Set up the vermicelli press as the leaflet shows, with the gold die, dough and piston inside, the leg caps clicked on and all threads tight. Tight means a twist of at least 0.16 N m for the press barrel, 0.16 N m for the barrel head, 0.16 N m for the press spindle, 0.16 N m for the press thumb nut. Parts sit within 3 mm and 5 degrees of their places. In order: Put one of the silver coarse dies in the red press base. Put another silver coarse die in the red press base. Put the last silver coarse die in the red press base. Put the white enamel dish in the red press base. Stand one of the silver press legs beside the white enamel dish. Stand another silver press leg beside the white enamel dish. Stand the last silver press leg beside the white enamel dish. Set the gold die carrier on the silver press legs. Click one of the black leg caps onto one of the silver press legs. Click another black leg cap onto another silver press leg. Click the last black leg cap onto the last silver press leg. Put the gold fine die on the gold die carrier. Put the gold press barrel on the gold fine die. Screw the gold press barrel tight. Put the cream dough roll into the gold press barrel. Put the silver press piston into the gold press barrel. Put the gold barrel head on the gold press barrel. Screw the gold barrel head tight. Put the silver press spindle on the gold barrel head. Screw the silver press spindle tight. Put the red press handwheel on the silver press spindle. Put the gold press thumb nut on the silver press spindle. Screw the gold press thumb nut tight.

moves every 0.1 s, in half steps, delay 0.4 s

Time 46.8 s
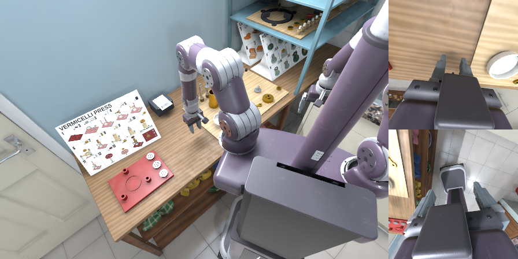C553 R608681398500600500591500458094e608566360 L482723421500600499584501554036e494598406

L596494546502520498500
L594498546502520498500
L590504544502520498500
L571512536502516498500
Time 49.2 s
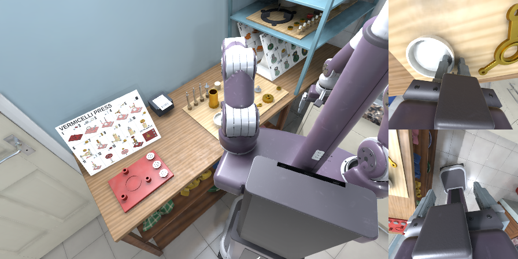C553 R608681398500600500591500458094e607566360 L526734443500600500597500524027e525611420

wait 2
L496482496500498500500
L487466489500496500500
L463462474500490500500
L436466457500482500500
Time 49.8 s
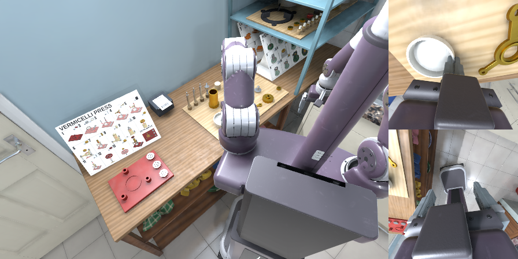C553 R608681398500600500591500458094e607566360 L526734443500600500597500524005e525611420

L421476446500478500500
L413484443500478502500
L410490442500478502500
L412492442498476502500
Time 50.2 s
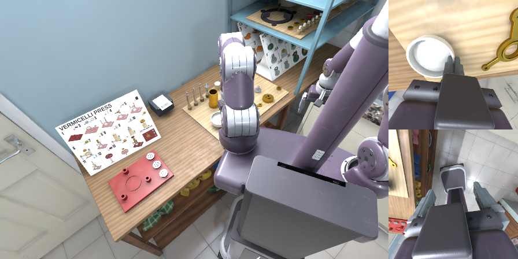C553 R609681398500600500591500458094e607566360 L516727437501600500594499533005e518603416

L412492440498476502500
L410492438500476502500
L410492438500476502500
L410492440500476502500
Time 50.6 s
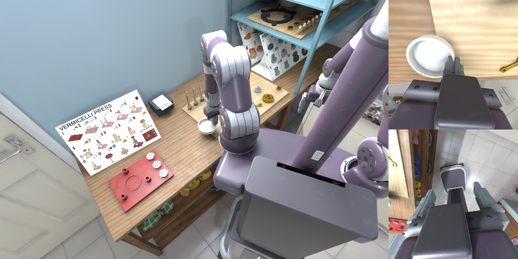C553 R608681398500600500591500458094e608566360 L499725426501600500588499547005e503600411

L410492440498478502500
Re500498500 L410492438498478502500e440500443
L410492438500476502500
L410492440500476502500
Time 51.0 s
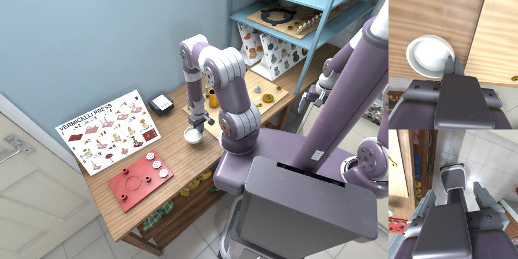C553 R608681398500600500591500458094e608566360 L479724414500600501578499562005e487598402

L410490438498476502500
L410492438498476502500
L410492440500476502500
L410492440500478502500
